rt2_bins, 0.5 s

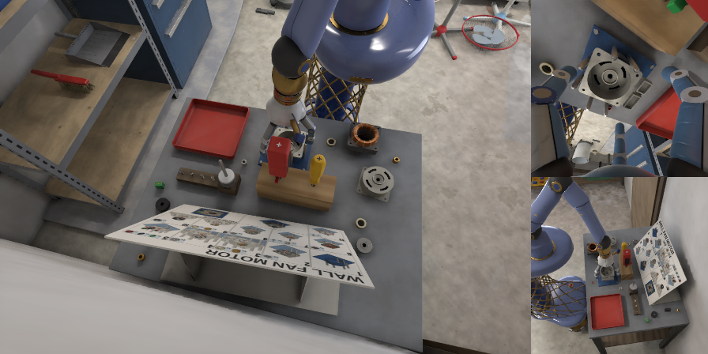R 418 -138 85, 0 -6 -100, -1 -100 6, 129, tips 0 -73 147, 62 37 147, -63 37 147. Base. Camera 823 -60 688, -41 -14 -90, -23 97 -5

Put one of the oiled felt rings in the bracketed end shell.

0 132 171 147 129 131 162 78 128 139 128 115 120 128 140 121 128 128 128 128
